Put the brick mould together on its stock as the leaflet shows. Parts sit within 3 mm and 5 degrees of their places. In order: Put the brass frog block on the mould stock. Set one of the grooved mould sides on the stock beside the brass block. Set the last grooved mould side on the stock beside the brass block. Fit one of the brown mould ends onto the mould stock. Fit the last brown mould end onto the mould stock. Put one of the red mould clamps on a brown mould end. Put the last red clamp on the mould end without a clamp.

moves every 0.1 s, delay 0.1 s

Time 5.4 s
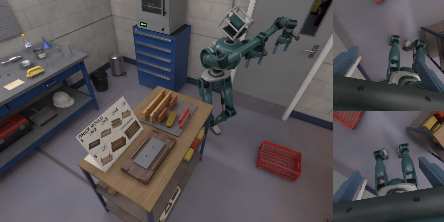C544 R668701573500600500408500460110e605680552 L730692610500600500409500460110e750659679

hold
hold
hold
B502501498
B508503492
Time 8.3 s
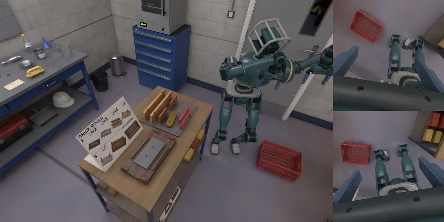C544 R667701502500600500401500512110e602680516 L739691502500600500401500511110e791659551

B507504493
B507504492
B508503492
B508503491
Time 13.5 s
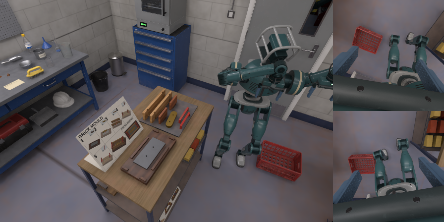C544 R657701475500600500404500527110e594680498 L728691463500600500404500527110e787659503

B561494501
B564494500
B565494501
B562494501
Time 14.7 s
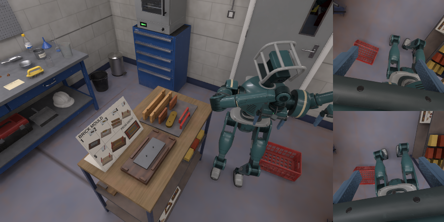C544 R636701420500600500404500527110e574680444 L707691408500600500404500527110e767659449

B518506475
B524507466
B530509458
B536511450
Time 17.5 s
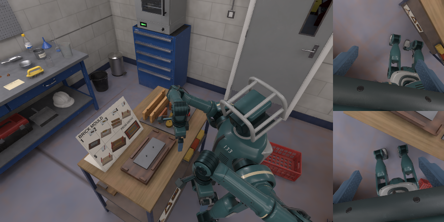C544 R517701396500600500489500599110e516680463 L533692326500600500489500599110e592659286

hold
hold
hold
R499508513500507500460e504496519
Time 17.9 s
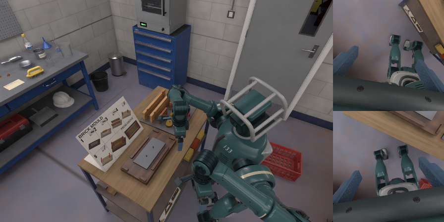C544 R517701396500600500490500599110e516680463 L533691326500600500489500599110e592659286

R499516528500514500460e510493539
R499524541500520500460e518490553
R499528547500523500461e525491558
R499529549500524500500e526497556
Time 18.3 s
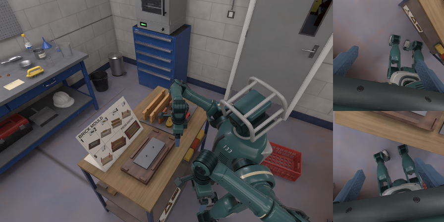C544 R516707406500600500507500600091e520677477 L532691326500600500489500599110e592659286

R498528550500525499500e523509552
R498528549500524499500e521517547
R498528548500524500500
R499528548500524500500
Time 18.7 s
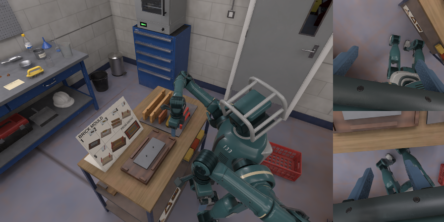C544 R516720427500600500542500591061e530680499 L532691326500600500489500599110e592659286

R499529548501525500500
R499530548501525500500
R499530549500524500500
R498530549500524500500
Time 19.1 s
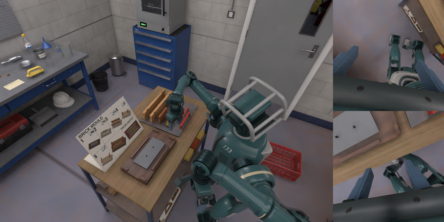C544 R515730445500600500568500573061e542691516 L532691326500600500489500599110e592659286

R498530548501524500500
R498530547501524500500
R498529547500524500500
R498528549500525500500
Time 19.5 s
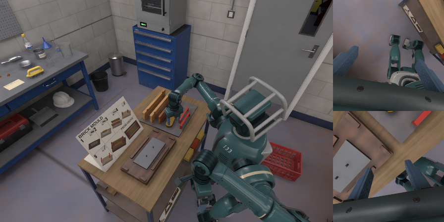C544 R514745468500600500591500541061e558703528 L532691326500600500489500599110e592659286

R497527550501525500500
R497527549501524500500
R498528548501524500500
R499529549500524500500
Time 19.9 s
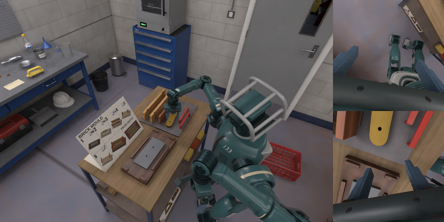C544 R513757488500600500600500506061e573711533 L532691326500600500489500599110e592659286

R500528548500523500500e525510501
R500524540501520500500e517509500
R500519530501515501500
R499510516501508501500
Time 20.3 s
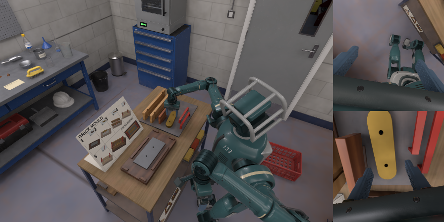C544 R513769508501600499596499473061e584715534 L532691326500600500489500599110e592659286

hold
R500500500500500500500
hold
R500502500
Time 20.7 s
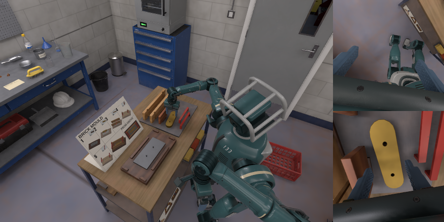C544 R513771512500600500594500466061e585716534 L532691326500600500489500599110e592659286

R500512499
R501523498
R501529499
R500528499
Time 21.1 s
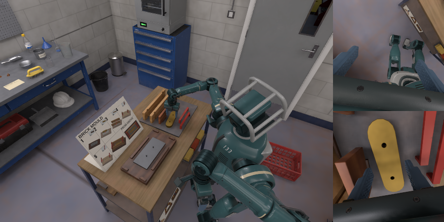C544 R513776512500600500594500466061e585716534 L532691326500600500489500599110e592659286

R500521500
R500512500
R500505500
hold
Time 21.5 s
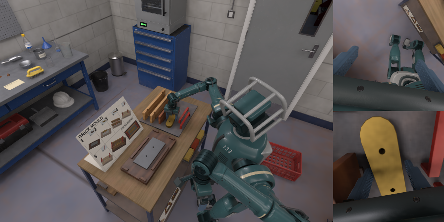C544 R513785512500600500594500466061e584715534 L532691326500600500489500599110e592659286

R500500500
hold
R500500500500501500460
R500500500500501500460
R500500500500500500460
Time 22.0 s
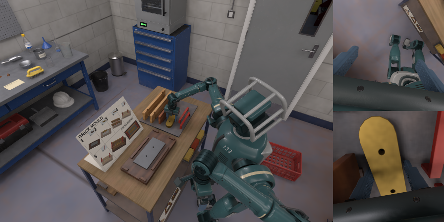C544 R513786512500600500594500465053e584715534 L532691326500600500489500599110e592659286

R501500500500500500490
R500498499500500500490
R499489497500500500490
R496478491
R488469476500501501500
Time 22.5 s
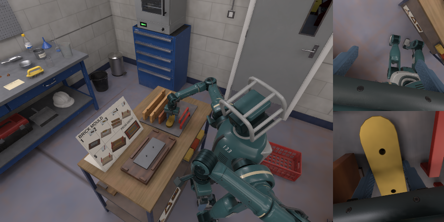C544 R514784511501600500594499465052e584715534 L532691326500600500489500599110e592659286

R482464461500502501500
R477470453500503501500
R475478451500503501500
R475486449500503501500
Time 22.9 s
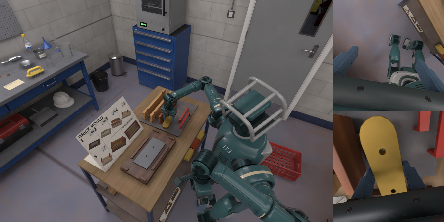C544 R506774495500600500592500462052e573713533 L532691326500600500489500599110e592659286

R476489449500503500500e451484483
R475490449499503500500
R475489450500503501500
R476490450500503501500
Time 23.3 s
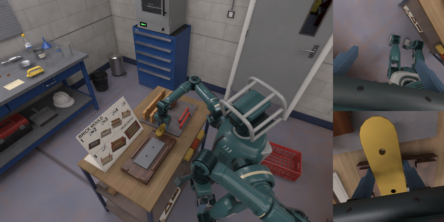C544 R495771474501600500590499457052e552707526 L532691326500600500489500599110e592659286

R477490449500503501500
R477491449499503501500
R477492449499503500500e462493463
R477493450500503500500e464492459
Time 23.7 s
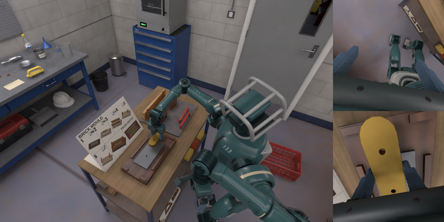C544 R486770453501600500588499453052e534704513 L532691326500600500489500599110e592659286

R478494451500503501500e468493458
R482497460500503501500e476499465
R487499472e484500474
R493499487e493501488
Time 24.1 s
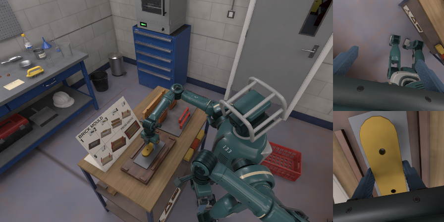C544 R477770434501600500586499449052e520703496 L532692326500600500489500599110e592659286

Re498498496
hold
hold
hold
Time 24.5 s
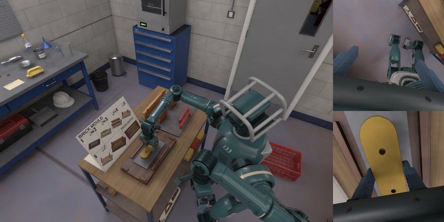C544 R476771432501600500586499449052e518703492 L532691326500600500489500599110e592659286

hold
R501494500
R501493500
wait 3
R500499500
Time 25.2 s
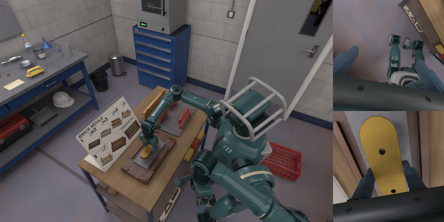C544 R476770432501600500586500449052e518703493 L532691326500600500489500599110e592659286

R499503500
R500505500
R500503500499500501500
R500502501
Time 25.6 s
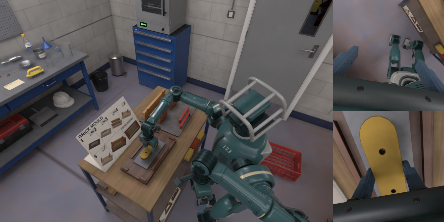C544 R475774432501600500586499449052e518704492 L532691326500600500489500599110e592659286

R500502501
R500503500
R500505500
R500504501
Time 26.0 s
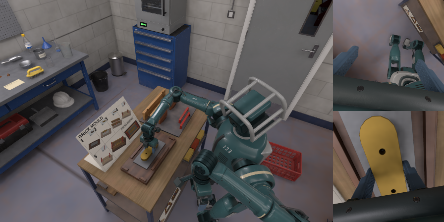C544 R475777432500600499586499449052e518706493 L532691326500600500489500599110e592659286

R500502501
hold
hold
R500497501500500500500
hold
R500495500
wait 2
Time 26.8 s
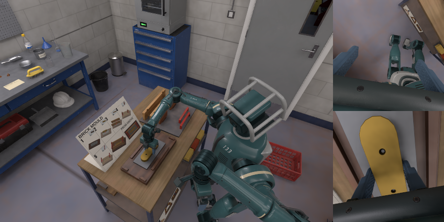C544 R475779432500600499586500449052e518707493 L532691326500600500489500599110e592659286

hold
R501495500
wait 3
R501495500500500500515
R501499500500500500514
R501501500
hold
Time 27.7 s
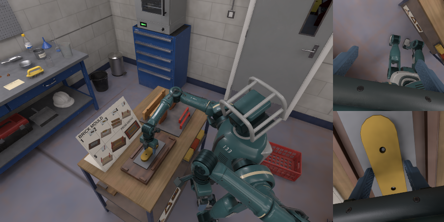C544 R475777432499600499586500449063e518706493 L533691326500600500489500599110e592659286

hold
R501492500
R500478500501500500500
R498467507501506500500
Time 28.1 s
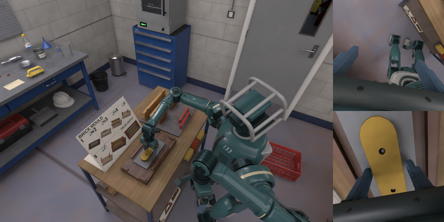C544 R476777432500600499586500449066e518706493 L532691326500600500489500599110e592659286

R498465518500516499500
R498473527500524500500
R498486531500528500500
R497496532500529500500
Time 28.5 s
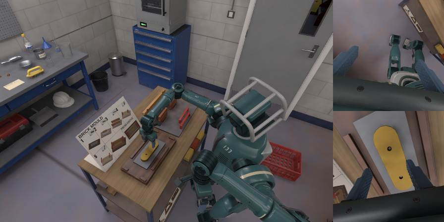C544 R475764439500600500574500433066e521701497 L532691326500600500489500599110e592659286

R496499532500529500500
R497499532500529500500
R498499531500529500500e512497514
R498499531500529499500
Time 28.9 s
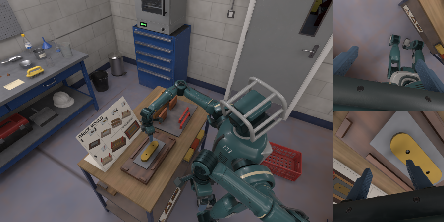C544 R473763452500600500539500408066e527701505 L532691326500600500489500599110e592659286

R498499531500529500500
R499499531500529500500
R498499531501529500500
R497500531501529500500
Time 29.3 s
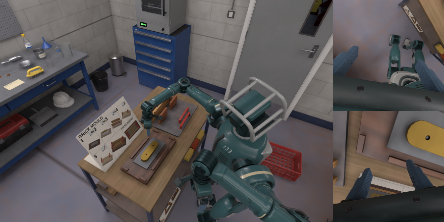C544 R473762465500600499497499400066e532701511 L532691326500600500489500599110e592659286

R497500531500529500500
R498500532500529500500
R498500532500529500500
R498499531500529500500
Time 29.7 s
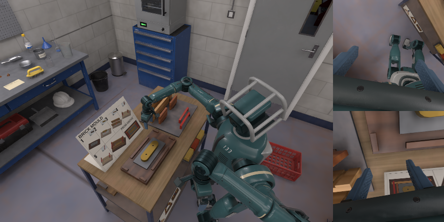C544 R472762477500600500461500408066e537702515 L532691326500600500489500599110e592659286

R498499531500529500500
R498499531500529500500e509497506
R498499531500529500500e507498505
R498499531501529500500
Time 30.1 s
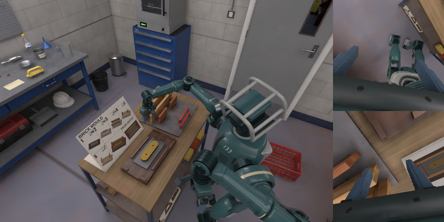C544 R471762492500600500422500437066e541702519 L532691326500600500489500599110e592659286

R498501531501529500500
R498501532500529500500
R497500532500529500500
R497500531500529500500
